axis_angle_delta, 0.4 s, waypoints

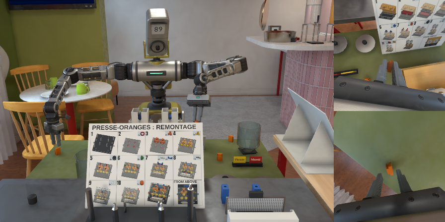R 369 -551 70, 0 0 -100, 54 84 0, 35. L 502 217 249, 54 -13 -83, -35 -93 -8, 14. Base. Camera 1909 116 762, -95 -3 -31, -3 100 -2

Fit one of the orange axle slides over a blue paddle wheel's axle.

right position: 0.0 0.0 0.0
left position: -4.8 -13.1 5.9; rotation: -0.02 0.03 -1.00 26.3; gripper: 0.8
base: 0.0 0.0 0.0
